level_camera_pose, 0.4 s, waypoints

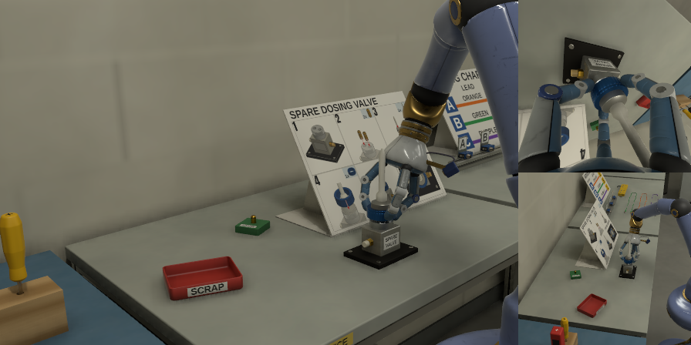R 231 354 1023, -38 90 -20, -81 -43 -40, 48, tips 0 -25 145, 31 16 146, -32 16 146. Camera 443, -1 25 97, 100 4 0
R558588506462590480419457460048t500500500i500500500m500500500

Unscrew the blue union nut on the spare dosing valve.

R556588507490590458480457412033t500507497i478493492m525492491
